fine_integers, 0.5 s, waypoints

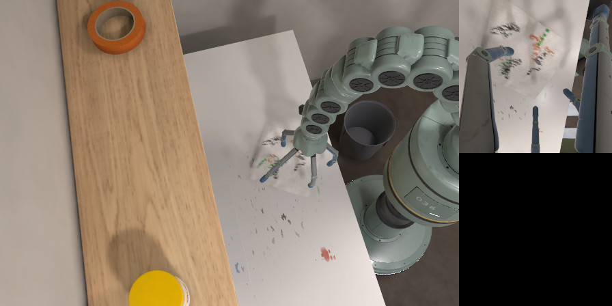R 184 -364 61, 6 1 -100, 20 98 2, 142, tips 0 -80 192, 138 -45 166, 44 60 192, -45 62 192, -138 -45 166. Camera 648 -246 1341, -27 -24 -93, -53 84 -6
18442,-36358,6082,3082,30708,226,14184,0,-8013,19162,13798,-4483,16598,4386,6037,19166,-4504,6198,19198,-13811,-4487,16577

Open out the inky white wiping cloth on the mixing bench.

18037,-34802,5148,1411,30638,260,10541,0,-6437,19159,13816,-4501,16584,3042,4201,19162,-3335,4516,19193,-13841,-4470,16555
